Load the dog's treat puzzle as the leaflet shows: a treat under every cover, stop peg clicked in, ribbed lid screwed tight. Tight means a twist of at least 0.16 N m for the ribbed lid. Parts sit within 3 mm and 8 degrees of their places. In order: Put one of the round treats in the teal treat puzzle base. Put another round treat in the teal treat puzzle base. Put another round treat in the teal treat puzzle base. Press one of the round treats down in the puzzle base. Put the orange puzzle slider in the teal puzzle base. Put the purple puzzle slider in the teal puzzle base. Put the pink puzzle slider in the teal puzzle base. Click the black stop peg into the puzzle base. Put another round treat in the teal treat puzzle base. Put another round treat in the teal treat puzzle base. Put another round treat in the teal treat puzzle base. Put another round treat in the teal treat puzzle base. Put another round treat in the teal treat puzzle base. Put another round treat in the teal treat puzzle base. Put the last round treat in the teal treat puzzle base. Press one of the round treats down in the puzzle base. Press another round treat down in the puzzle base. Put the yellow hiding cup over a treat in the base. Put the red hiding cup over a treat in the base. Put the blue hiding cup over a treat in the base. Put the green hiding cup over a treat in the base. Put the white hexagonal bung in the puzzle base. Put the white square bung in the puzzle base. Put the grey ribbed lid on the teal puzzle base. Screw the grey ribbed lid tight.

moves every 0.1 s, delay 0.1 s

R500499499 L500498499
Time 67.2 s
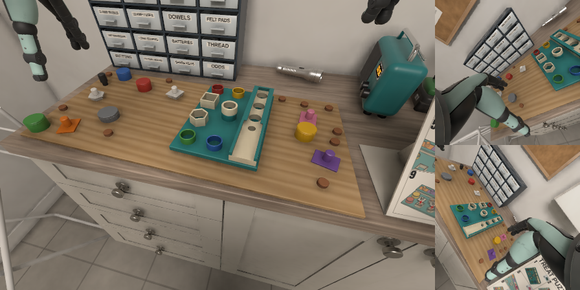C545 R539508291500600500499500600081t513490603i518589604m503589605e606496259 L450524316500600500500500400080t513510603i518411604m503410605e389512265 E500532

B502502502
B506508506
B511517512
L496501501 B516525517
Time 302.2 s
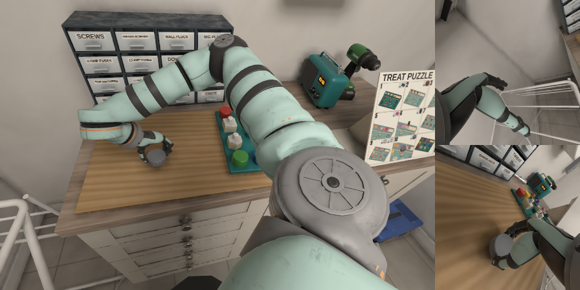C545 R468608347500600500579500561047t513510605i520569605m505570605e518535350 L384528257500600500578500437080t513510603i518411604m503410605e396510173 E448542

R538482528i500491499
R540484529
R540486529
R542487526
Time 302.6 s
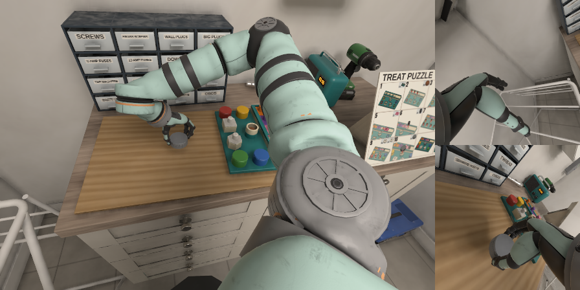C545 R484601360499600500579501561046t513510605i521568605m505569605e537528350 L384528257500600500578500437080t513510603i518411604m503410605e395510173 E448542

R544488523
R546489518
R548490515
R550491512
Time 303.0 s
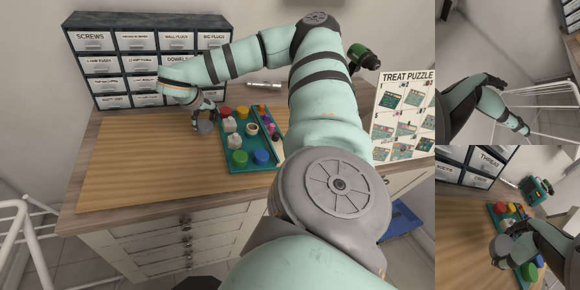C545 R504596370499600500579501561046t513510605i521568605m505569605e558525346 L384528258500600500578500437080t513510603i518411604m503410605e395510173 E448542

R550492509
R550494507
R549497508
R542502508
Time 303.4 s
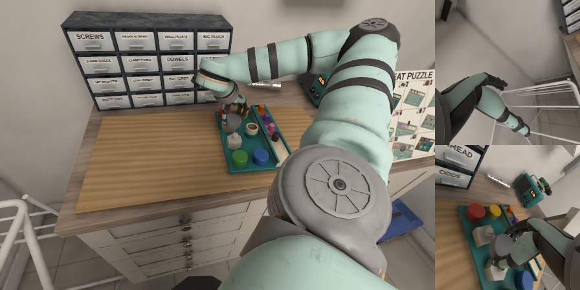C545 R526594374499600500579501561046t513510605i521568605m505569605e577526336 L384528258500600500578500437080t513510603i518411604m503410605e395510173 E448542

R533507507
R520509504
R509507502
R503503500
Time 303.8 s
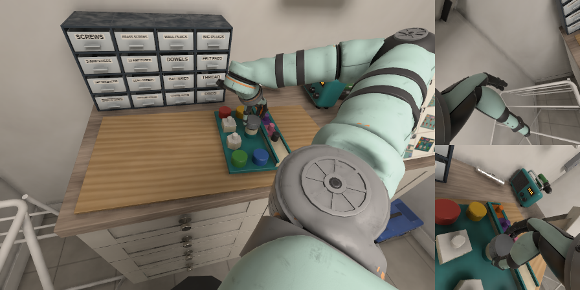C545 R539598377500600500579501561046t513510605i521568605m505569605e582526332 L384528258500600500578500437080t513510603i518411604m503410605e395510173 E448542

hold
hold
hold
hold
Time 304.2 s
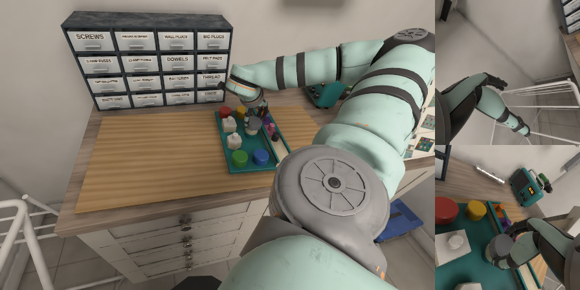C545 R539598378500600500579500561046t513510605i521568605m505569605e582526331 L384528258500600500578500437080t513510603i518411604m503410605e395510173 E448542

hold
R499498498
hold
hold
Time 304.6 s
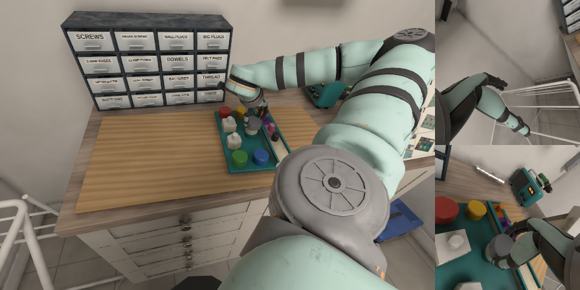C545 R539598377500600500579500561046t513510605i521568605m505569605e582526332 L384528258500600500578500437080t513510603i518411604m503410605e395510173 E448542

hold
R500501499501500498500
R500504499502500496500
R500505499
R500504499
